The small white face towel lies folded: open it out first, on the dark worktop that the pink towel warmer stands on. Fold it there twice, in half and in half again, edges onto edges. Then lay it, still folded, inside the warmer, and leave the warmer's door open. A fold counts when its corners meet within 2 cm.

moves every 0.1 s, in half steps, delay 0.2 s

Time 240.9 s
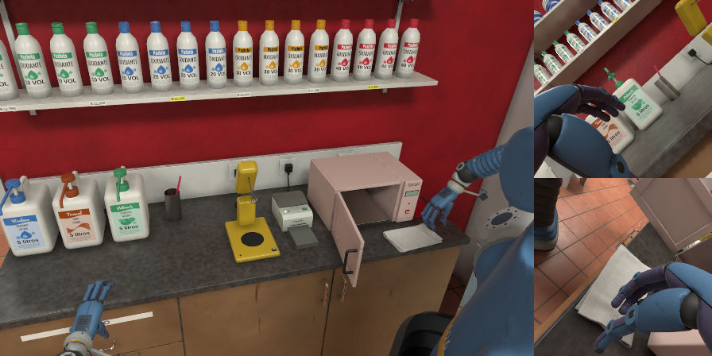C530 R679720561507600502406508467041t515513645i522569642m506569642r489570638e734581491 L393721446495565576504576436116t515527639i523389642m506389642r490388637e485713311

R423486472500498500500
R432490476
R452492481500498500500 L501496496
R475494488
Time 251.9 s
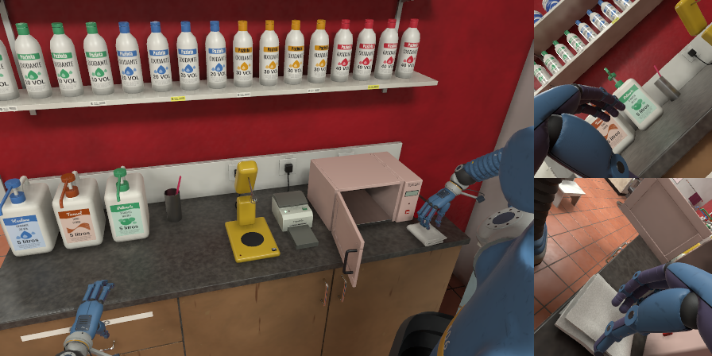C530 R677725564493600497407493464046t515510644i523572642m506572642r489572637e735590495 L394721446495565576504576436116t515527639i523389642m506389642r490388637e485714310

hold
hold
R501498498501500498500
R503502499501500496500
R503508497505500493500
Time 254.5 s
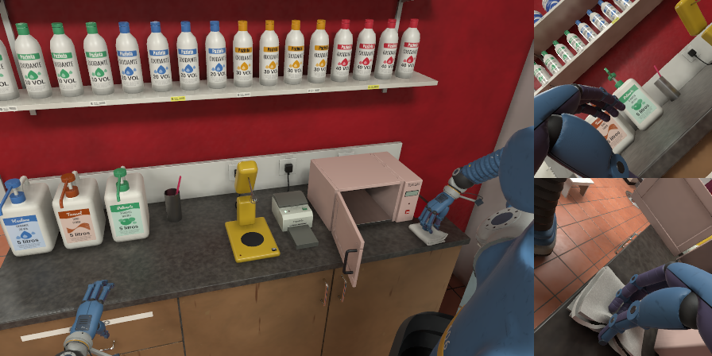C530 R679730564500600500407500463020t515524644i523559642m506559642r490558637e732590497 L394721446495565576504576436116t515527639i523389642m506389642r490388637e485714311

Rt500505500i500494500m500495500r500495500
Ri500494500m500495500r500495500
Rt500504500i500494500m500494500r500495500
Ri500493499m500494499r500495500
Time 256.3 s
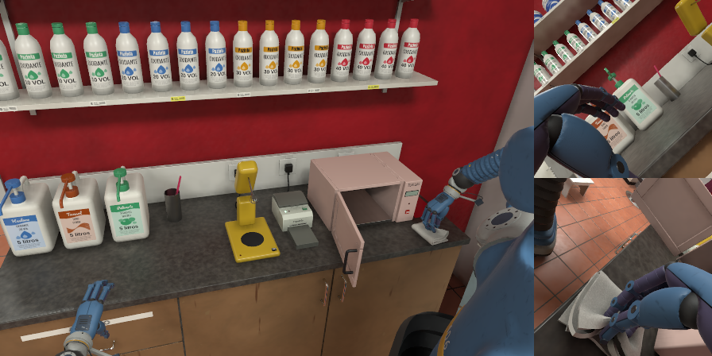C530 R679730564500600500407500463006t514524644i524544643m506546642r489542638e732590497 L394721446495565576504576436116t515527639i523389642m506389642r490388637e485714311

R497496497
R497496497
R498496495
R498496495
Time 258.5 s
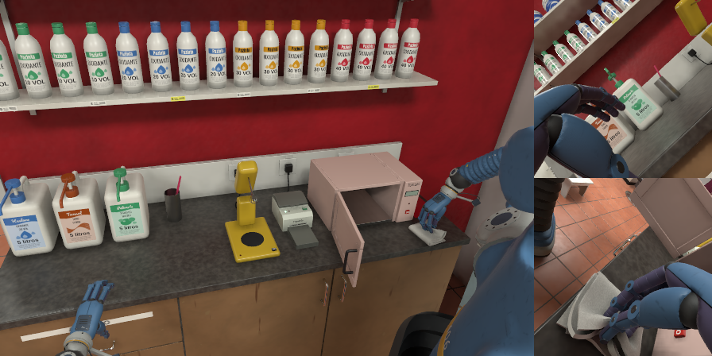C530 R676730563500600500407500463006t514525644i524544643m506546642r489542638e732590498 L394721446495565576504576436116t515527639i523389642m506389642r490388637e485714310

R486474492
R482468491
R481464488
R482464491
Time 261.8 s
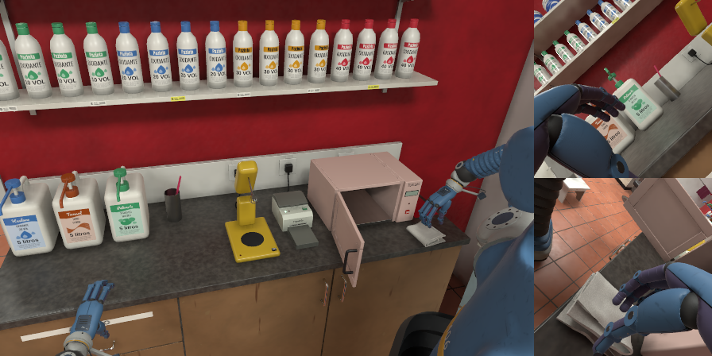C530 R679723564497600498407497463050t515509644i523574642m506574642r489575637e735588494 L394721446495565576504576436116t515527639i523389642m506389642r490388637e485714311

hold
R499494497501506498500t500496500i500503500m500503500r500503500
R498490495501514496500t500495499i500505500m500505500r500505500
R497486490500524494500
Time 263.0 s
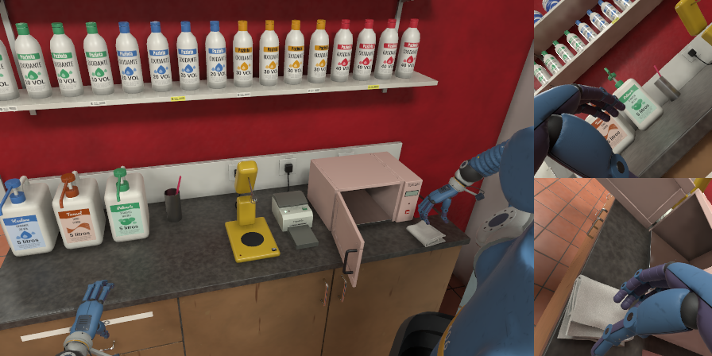C530 R679717561510599497401510510059t515505643i523579642m506579642r489579637e731571489 L394721446495565576504576436116t515527639i523389642m506389642r490388637e485714311

R497490490500540496500e476470506
R498492493499540497500
R500494494499540497500
R498494493498540499500
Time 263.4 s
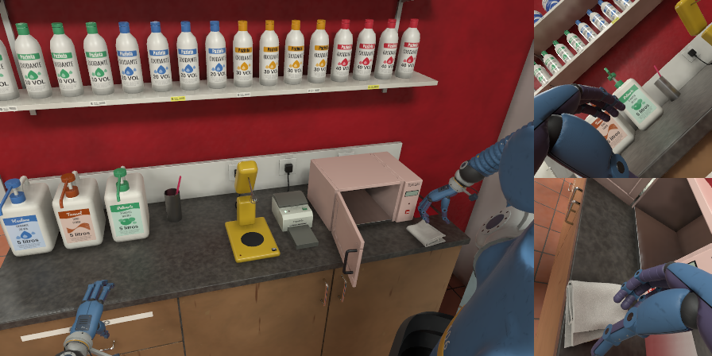C530 R678716560514599494408515537059t515505643i523579642m506579642r489579637e726563489 L394721446495565576504576436116t515527639i523389642m506389642r490388637e485714311

R498492493498540499500
R498494493499538497500
R498494493499538497500
R498496493499540497500
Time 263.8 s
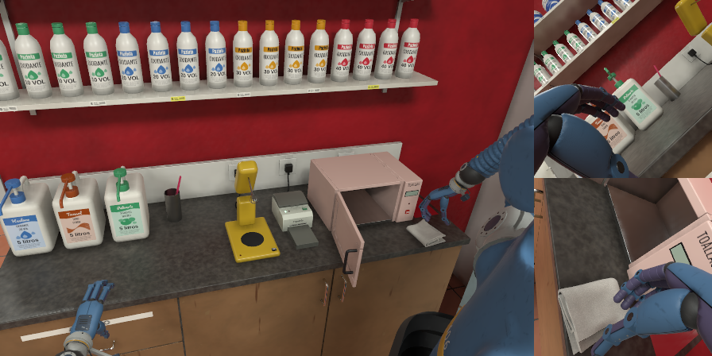C530 R677715558512599488423517562059t515505643i523579642m506579642r489579637e720557491 L394721446495565576504576436116t515527639i523389642m506389642r490388637e485714311

R498494493501540498500
R501496492500540500500
R501496492498540499500
R501496492499540497500
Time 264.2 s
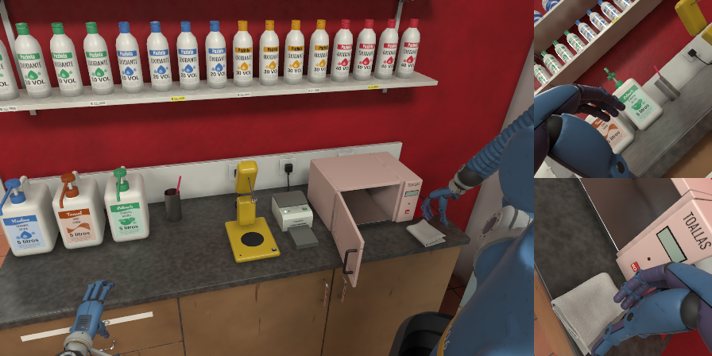C530 R677715557510598484444518581059t515505643i523579642m506579642r489579637e713553493 L393722446495565576504576436116t515527639i523389642m506389642r490388637e485714311

R501496492499540497500
R503496493499538497500
R505496491501536498500
R505496487511528500500e510504495
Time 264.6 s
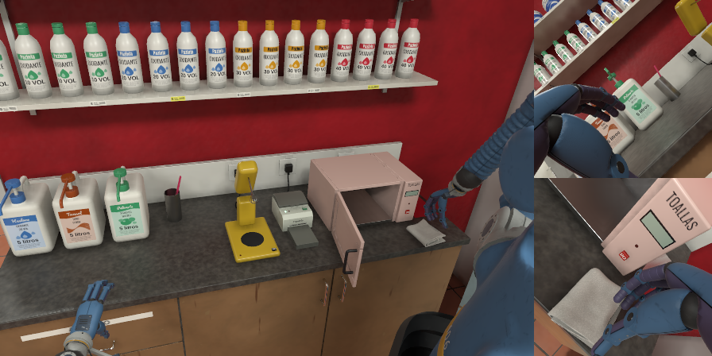C530 R677715556505598481471520593059t515505643i523579642m506579642r489579637e704548496 L394722446495565576504576436116t515527639i523389642m506389642r490388637e485714311

R508496484523518502500e561524470
R512498479533510504500e589540458
R513500477537506504500e595550455
R513500477540506503500 L501496498
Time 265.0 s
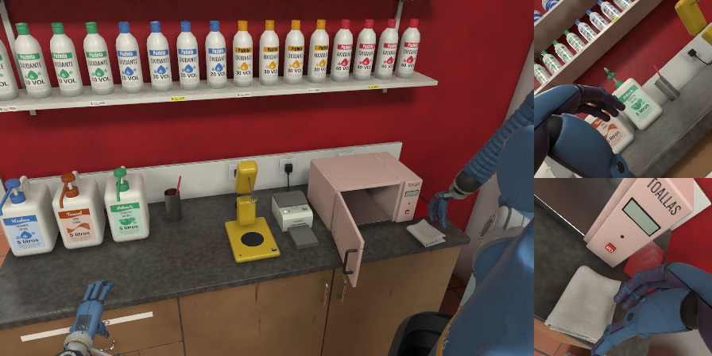C530 R678715554502600490488510599059t515505643i523579642m506579642r489579637e714551490 L393722446495565576504576436116t515527639i523389642m506389642r490388637e485714310

R512504479540506503500
R514506480540504503500 L500498500
R517508479540504503500
R518510477540504503500e551570485
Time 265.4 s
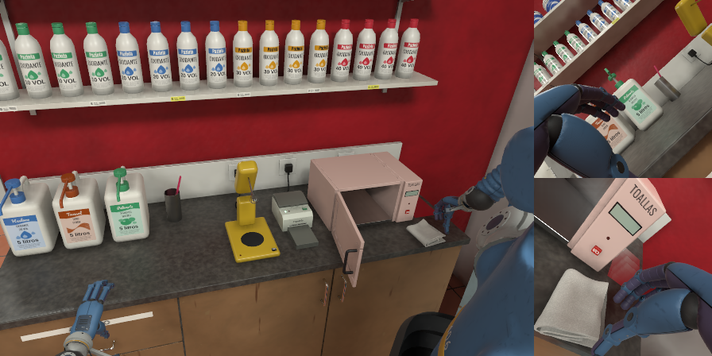C530 R680716552499598518492481598059t515505643i523579642m506579642r489579637e734564480 L394721446495564576504576436116t515527639i523389642m506389642r490388637e485714311

R518514477540504503500
R521522474540504501500
R526532472540504501500
R528538472539502500500
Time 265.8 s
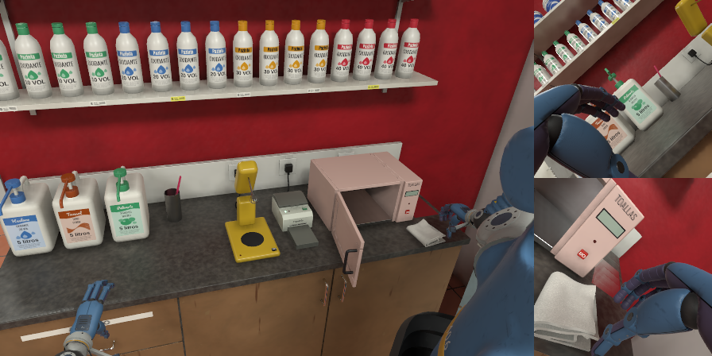C530 R684718549498589546496454589059t515505643i523579642m506579642r489579637e743579478 L394721446495564576504576436116t515527639i523389642m506389642r490388637e485714311

R527538476536502501500e485578561
R521530480530502501500e475562563
R514520486520502499500e480548546 L499498497
R507508492511500498500e491530522
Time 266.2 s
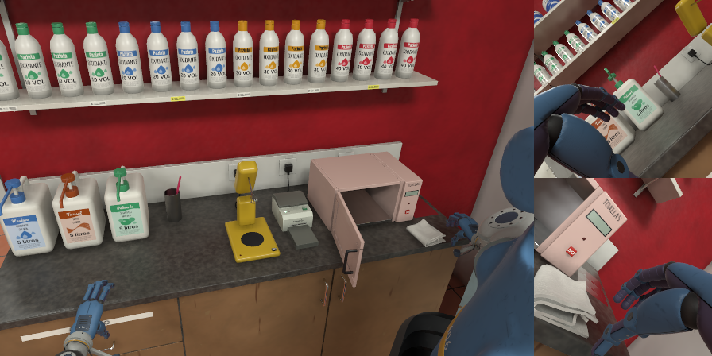C530 R689725545497573568498432573059t515505643i523579642m506579642r489579637e742594488 L394721446495565576504576436116t515527639i523389642m506389642r490388637e485714311

hold
R502498494500500500500 L501496496
hold
hold
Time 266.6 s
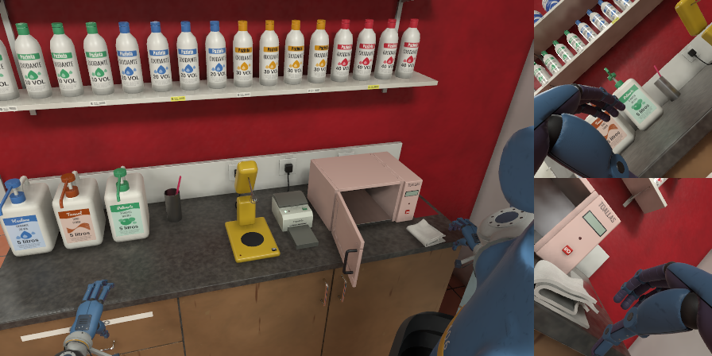C530 R691727545498568573498427568059t515505643i523579642m506579642r489579637e741597490 L393721446495565576504576436116t515527639i523389642m506389642r490388637e485714311

hold
hold
R503496499
R503496499 L501496496
hold
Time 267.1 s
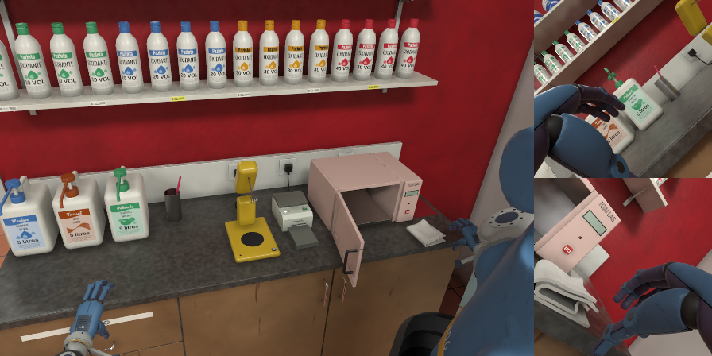C530 R691727545498568573498427568059t515505643i523579642m506579642r489579637e741597490 L393721446495565576504576436116t515527639i523389642m506389642r490388637e485714311

hold
hold
R498496499504500500500t500503500i500497500m500497500r500497500
R495496502508498501500t500505501i500495500m500495500r500495500
R493496508516496502500t500505501i500495500m500495500
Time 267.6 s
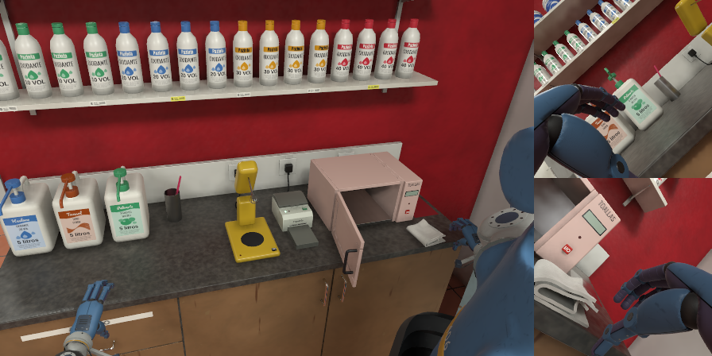C530 R691727545498568574498426568058t515506644i523579642m506579642r489579637e741597490 L394721446495565576504576436116t515527639i523389642m506389642r490388637e485714311

R491496512523494501500t500504500i500495500m500495500r500495500
R487496512525492501500t500502500i500499500m500499500
R489496513525494501500t500506500i500497499m500498499
R490496509521496502500t500501500i500499500m500499500
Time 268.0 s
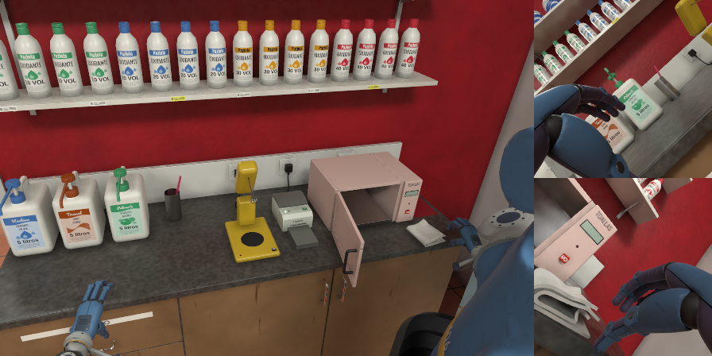C530 R689727548494556582496417556046t515511644i523573642m506573642r489573637e739604495 L394721446495565576504576436116t515527639i523389642m506389642r490388637e485714311

R496496505514496501500t500499500i500498500m500498500
R498496499506498500500
hold
R501496498
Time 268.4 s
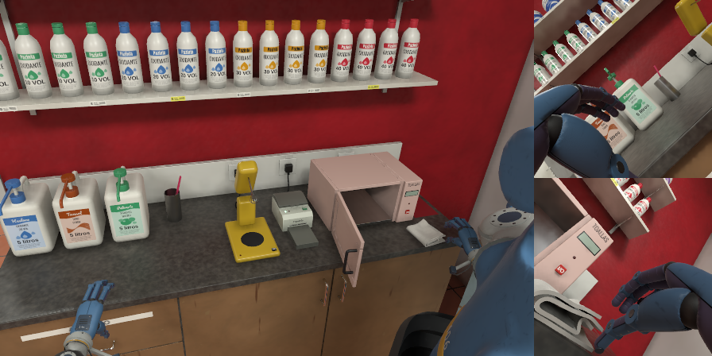C530 R687726550491547588496412547044t515512644i523571642m506571642r489572637e736608498 L394721446495565576504576436116t515527639i523389642m506389642r490388637e485714311

hold
hold
R500496500
R499496504
R497496507
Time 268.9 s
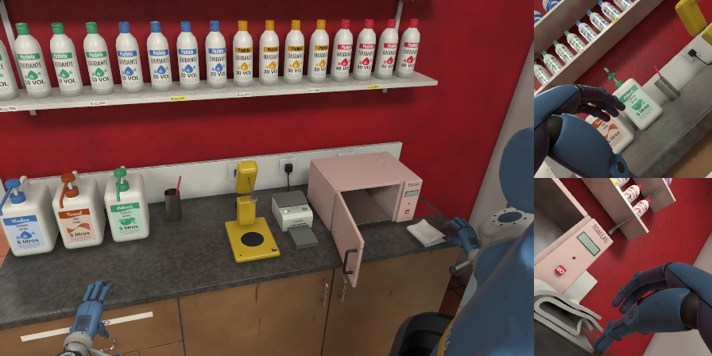C530 R687726550491547588496412547045t515511644i523571642m506571642r489572637e736609499 L394721445495565576504576436116t515527639i523389642m506389642r490388637e485714311

R496494509
R496494511
R495494513
R495492513
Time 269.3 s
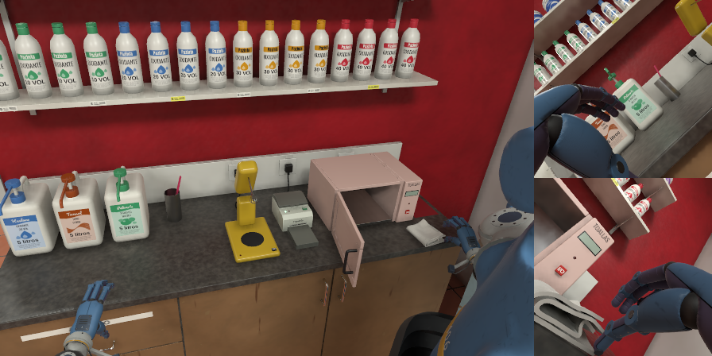C530 R686726552491547588496412547045t515511644i523571642m506571642r489572637e736609499 L394721446495565576504576436116t515527639i523389642m506389642r490388637e485714311

R496490511
R495486507
R497484503
R497484501
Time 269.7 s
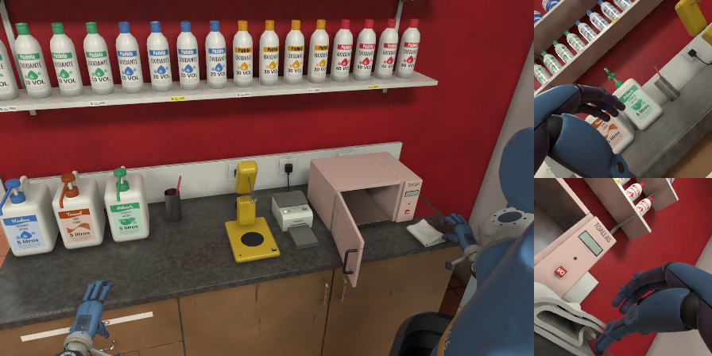C530 R685725555491547588496412547045t515511644i523571642m506571642r489572637e736608498 L394721446495565576504576436116t515527639i523389642m506389642r490388637e485714311

R497484501
R498486499
R500490500
hold
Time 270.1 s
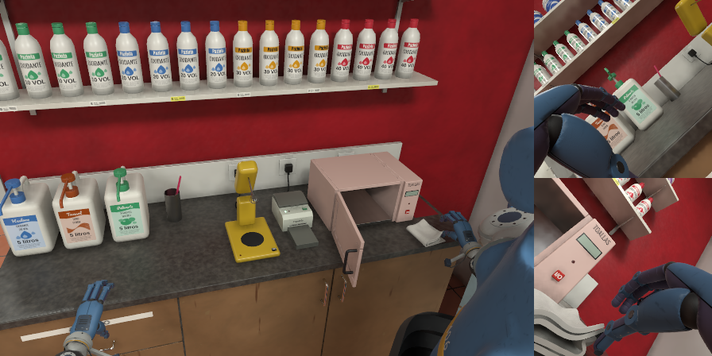C530 R684722556492547588496412547045t515511644i523571642m506571642r489572637e738606496 L394721446495565576504576436116t515527639i523389642m506389642r490388637e485714311

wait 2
Rt500503500i500497500m500497500r500497500
Rt500505500i500495500m500495500r500495500
Rm500495500
Rt500505500i500495500m500495500r500495500
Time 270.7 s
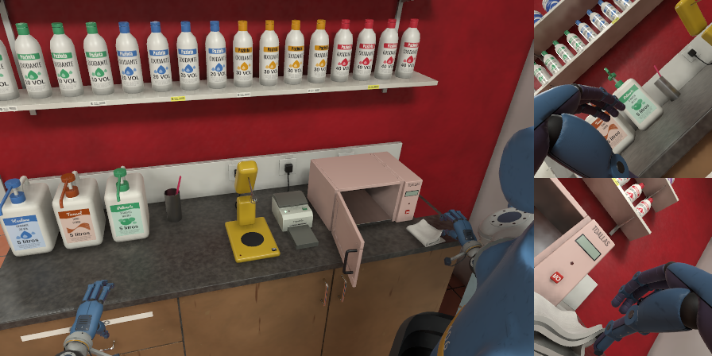C530 R684722556491547588496412547042t515513644i523569642m506570642r489571637e738606496 L394721446495565576504576436116t515527639i523389642m506389642r490388637e485714311

Rt500505500i500495500m500495500r500495500
Rt499505500i500495500m500495500r500495500
Rt499505500i500495500m500495500r500495500
Rt500505500i500495500m500495500r500495500
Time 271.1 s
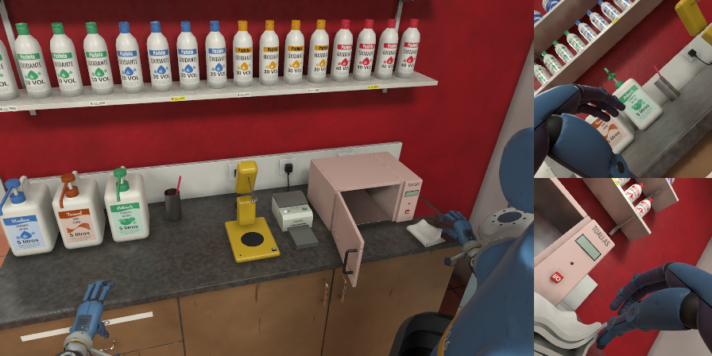C530 R684722556491547588496412547028t515520644i523563642m506563642r489564637e738606496 L394721446495565576504576436116t515527639i523389642m506389642r490388637e485714311

Rt500505500i500495500m500495500r500495500
Rt500505500i500495500m500495500r500495500
Rt500505500i500495500m500495500r500495500
Rt500504500i500495500m500495500r500495500
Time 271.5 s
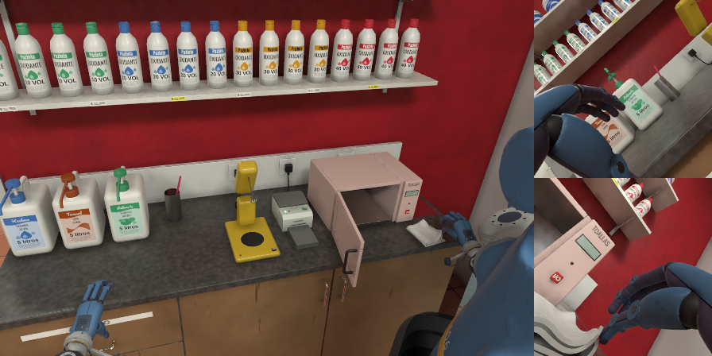C530 R684722556491547588496412547016t515525644i523557642m506557642r489558637e738606496 L394721446495565576504576436116t515527639i523389642m506389642r490388637e485714311

Rt500504499i500495500m500495500r500495500
Rt500504499i500495500m500495500r500495500
Rt500504499i500495500m500495500r500495500
Rt500505500i500495500m500495500r500495500
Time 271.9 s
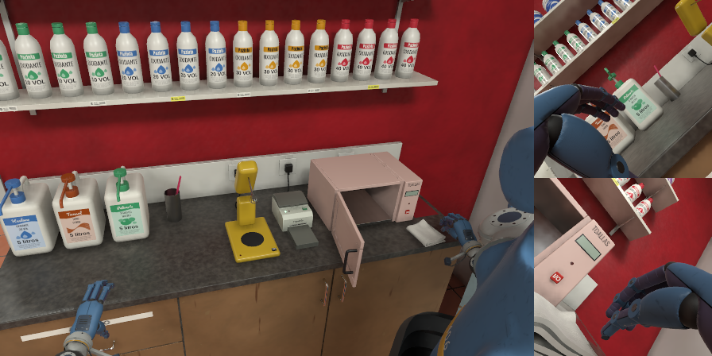C530 R684722556491547588496412547005t515531644i523550642m506550642r489552637e738606496 L394721446495565576504576436116t515527639i523389642m506389642r490388637e485714311

Rt500501500i500499500m500499500
R500496496t500506499i499497498m500499499
Rt501510499i499495497m500498498
Rt501512499i499494497
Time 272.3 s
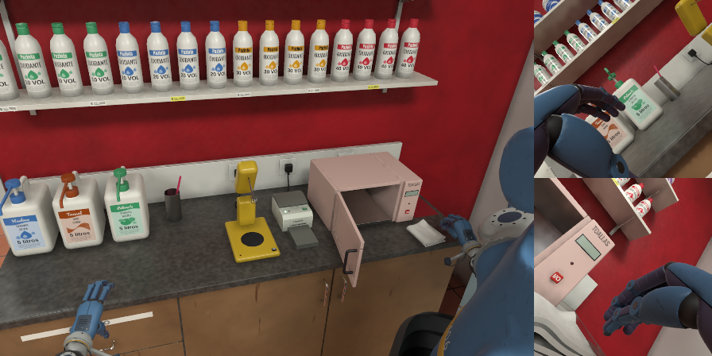C530 R684722556491547588496412547000t515534644i523547643m506546642r489546637e738606496 L394721446495565576504576436116t515527639i523389642m506389642r490388637e485714311

R499498497t500503500i500497499m500498500
Rt500503500
R499498497
hold
